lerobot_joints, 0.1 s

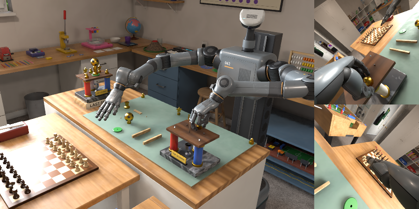R joints 60 61 -55 76 74 -53 13, 735 -318 122, 0 0 -100, 97 25 0, 29, tips 59 103 74, 33 143 96, 6 153 101, -22 144 97. L joints 74 73 -75 127 57 -59 63, 564 104 173, 2 -1 -100, -95 32 -2, 32, tips 18 -21 124, 26 -70 124, 6 -70 125, -13 -40 66. Torso joints 564. Base. Camera 1521 832 799, -63 -66 -40, -73 68 2
{"right_j1.pos": 59.7, "right_j2.pos": 60.8, "right_j3.pos": -55.0, "right_j4.pos": 76.0, "right_j5.pos": 73.7, "right_j6.pos": -53.2, "right_j7.pos": 13.0, "right_grip.pos": 30, "right_thumb_x.pos": 58.5, "right_thumb_y.pos": 103.0, "right_thumb_z.pos": 74.1, "right_index_x.pos": 33.4, "right_index_y.pos": 143.0, "right_index_z.pos": 96.3, "right_middle_x.pos": 5.6, "right_middle_y.pos": 153.3, "right_middle_z.pos": 101.4, "right_ring_x.pos": -21.8, "right_ring_y.pos": 143.9, "right_ring_z.pos": 97.2, "left_j1.pos": 74.1, "left_j2.pos": 73.5, "left_j3.pos": -74.8, "left_j4.pos": 127.0, "left_j5.pos": 56.7, "left_j6.pos": -58.8, "left_j7.pos": 62.7, "left_grip.pos": 34, "left_thumb_x.pos": 17.5, "left_thumb_y.pos": -21.1, "left_thumb_z.pos": 123.7, "left_index_x.pos": 25.6, "left_index_y.pos": -70.0, "left_index_z.pos": 124.4, "left_middle_x.pos": 5.6, "left_middle_y.pos": -70.1, "left_middle_z.pos": 124.8, "left_ring_x.pos": -13.1, "left_ring_y.pos": -40.2, "left_ring_z.pos": 66.4, "t1.pos": 563.6, "forward.pos": 0.0, "left.pos": 0.0, "turn_left.pos": 0.0}

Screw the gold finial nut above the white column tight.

{"right_j1.pos": 59.7, "right_j2.pos": 60.8, "right_j3.pos": -55.0, "right_j4.pos": 75.9, "right_j5.pos": 73.8, "right_j6.pos": -53.2, "right_j7.pos": 12.9, "right_grip.pos": 29, "right_thumb_x.pos": 58.2, "right_thumb_y.pos": 103.1, "right_thumb_z.pos": 74.1, "right_index_x.pos": 33.3, "right_index_y.pos": 142.6, "right_index_z.pos": 96.7, "right_middle_x.pos": 5.6, "right_middle_y.pos": 153.3, "right_middle_z.pos": 101.4, "right_ring_x.pos": -22.0, "right_ring_y.pos": 143.9, "right_ring_z.pos": 97.2, "left_j1.pos": 75.1, "left_j2.pos": 66.0, "left_j3.pos": -75.2, "left_j4.pos": 126.7, "left_j5.pos": 49.2, "left_j6.pos": -79.0, "left_j7.pos": 89.5, "left_grip.pos": 32, "left_thumb_x.pos": 16.5, "left_thumb_y.pos": -22.6, "left_thumb_z.pos": 123.7, "left_index_x.pos": 25.7, "left_index_y.pos": -70.5, "left_index_z.pos": 124.4, "left_middle_x.pos": 5.6, "left_middle_y.pos": -70.4, "left_middle_z.pos": 124.9, "left_ring_x.pos": -13.2, "left_ring_y.pos": -40.1, "left_ring_z.pos": 66.0, "t1.pos": 563.5, "forward.pos": 0.0, "left.pos": 0.0, "turn_left.pos": 0.0}
